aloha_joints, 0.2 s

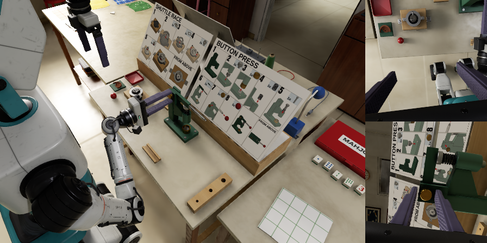R joints 20 1 -58 112 -60 -74 148, 533 -3 192, 100 -8 0, 0 0 -100, 38. L joints -23 141 50 102 138 -93 45, 379 225 343, 0 0 -100, 0 -100 0, 128. Torso joints 301. Base. Camera 107 -556 833, 44 49 -75, 74 -67 0
[-0.393, 2.453, 0.868, 1.772, 2.404, -1.624, 0.785, 1.00, 0.347, 0.015, -1.020, 1.952, -1.053, -1.293, 2.590, 0.29, 0.301, 0.000, 0.000, 0.000]

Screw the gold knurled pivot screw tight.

[-0.393, 2.453, 0.868, 1.772, 2.404, -1.624, 0.785, 1.00, 0.364, 0.024, -1.033, 1.953, -1.039, -1.313, 2.466, 0.29, 0.301, 0.000, 0.000, 0.000]
